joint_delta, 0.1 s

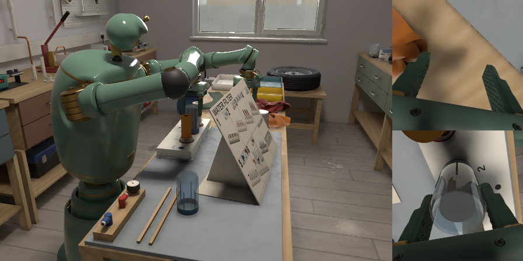R joints 119 0 -84 98 -114 115 156, 402 75 138, 0 0 -100, -100 9 0, 57. L joints 112 47 -83 83 138 -127 21, 592 306 123, 0 0 -100, -87 -49 0, 68. Torso joints 188. Base. Camera 707 -1131 539, -22 91 -36, 97 23 0

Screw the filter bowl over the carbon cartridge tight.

R501499501500501500501514 L500500500501500500500500 B500500500
